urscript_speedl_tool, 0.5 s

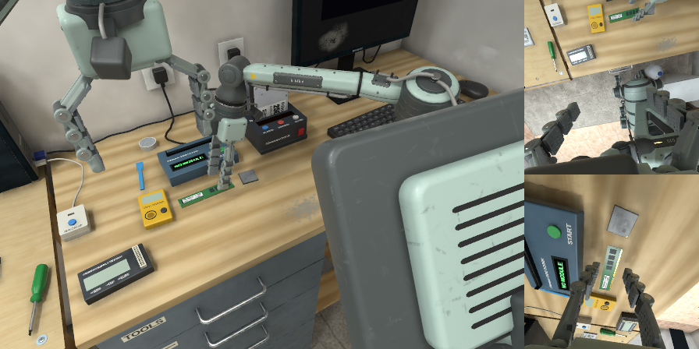R -121 532 580, -24 96 -13, 48 0 -88, 46. L -138 249 321, 0 100 0, 88 0 48, 116. Camera 579, -3 68 73, 100 4 0

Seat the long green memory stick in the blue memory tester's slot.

speedl(in_tool([0.014, 0.000, 0.053, 0.00, 0.00, 0.00]), a=5) # right
rq_move(154) # right
speedl(in_tool([0.000, 0.000, 0.000, 0.00, 0.00, 0.00]), a=5) # left
rq_move(0) # left
